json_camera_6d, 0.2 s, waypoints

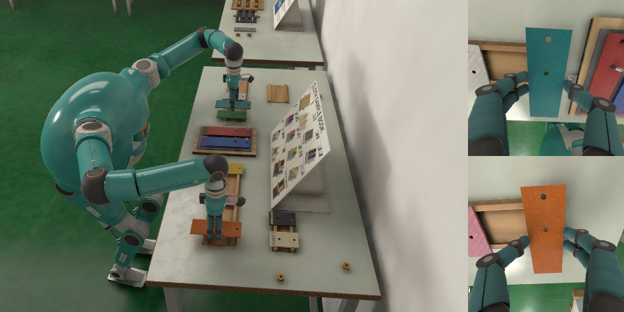R -52 211 1170, -1 77 64, -7 64 -77, 51, tips 0 -34 145, 12 34 147, -12 34 147. L -3 -223 1653, -1 77 64, -6 64 -77, 51, tips 0 34 145, 12 -34 147, -12 -34 147. Base. Camera 1813, 1 -77 -64
{"right": {"position": [-0.052, 0.211, 1.170], "rotation": [0.998, 0.054, -0.043, -0.068, 0.639, -0.766], "gripper": 0.051, "thumb": [0.000, -0.034, 0.145], "index": [0.012, 0.034, 0.147], "middle": [-0.012, 0.034, 0.147]}, "left": {"position": [-0.003, -0.223, 1.653], "rotation": [0.998, 0.049, -0.043, -0.064, 0.639, -0.767], "gripper": 0.051, "thumb": [0.000, 0.034, 0.145], "index": [0.012, -0.034, 0.147], "middle": [-0.012, -0.034, 0.147]}, "base": [0.000, 0.000, 0.000]}

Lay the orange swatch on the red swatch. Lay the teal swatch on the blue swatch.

{"right": {"position": [-0.053, 0.211, 1.170], "rotation": [0.998, 0.053, -0.044, -0.068, 0.639, -0.766], "gripper": 0.036, "thumb": [0.000, -0.023, 0.143], "index": [0.012, 0.024, 0.145], "middle": [-0.012, 0.025, 0.145]}, "left": {"position": [-0.005, -0.194, 1.619], "rotation": [0.998, 0.048, -0.044, -0.065, 0.636, -0.769], "gripper": 0.036, "thumb": [0.000, 0.023, 0.143], "index": [0.012, -0.026, 0.146], "middle": [-0.012, -0.025, 0.146]}, "base": [0.000, 0.000, 0.000]}
